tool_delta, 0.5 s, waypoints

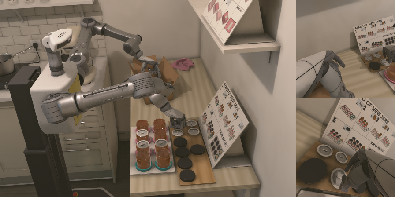R 109 1053 1458, 0 100 0, 97 0 -25, 3, tips 17 36 122, 18 66 124, 7 46 80, -11 44 71. L -28 873 1752, 4 94 -34, -99 0 -12, 55, tips 11 -2 134, 16 -100 136, 7 -47 80, -11 -44 71. Base. Camera 1101, -3 50 86, 100 5 0

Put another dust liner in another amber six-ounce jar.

R500501534500500500501t500500500i500500500m500500500r500500500 L500500500500500500501t500501500i500500500m500500500r500500500 B500500500
